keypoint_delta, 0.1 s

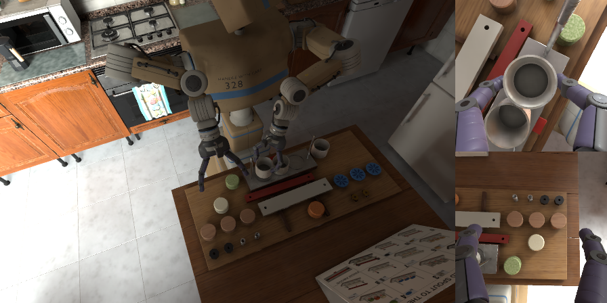R -63 704 382, 19 84 -50, -94 0 -35, 126, tips 0 -74 146, 0 74 147. L 83 851 523, -30 88 -36, -77 0 64, 60, tips 0 38 146, 0 -39 147. Base. Camera 963, -6 82 57, 100 7 0

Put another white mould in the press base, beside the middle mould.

R500500500500500500500500500t500500500i500500500 L500506501511501490488501509t500483497i500522496
